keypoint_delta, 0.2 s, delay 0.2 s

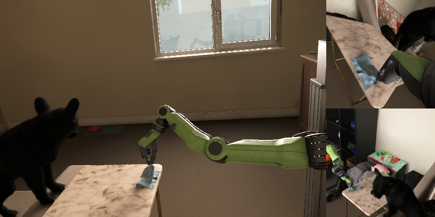R -115 568 1089, 0 100 -8, -93 -3 -36, 0, tips 15 39 125, 16 53 126, 6 45 63, -10 43 56. Camera 1221, -3 29 96, 99 10 0

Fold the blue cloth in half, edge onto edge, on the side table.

R505511503510499491502499488t501513496i502487495m500500500r500500500
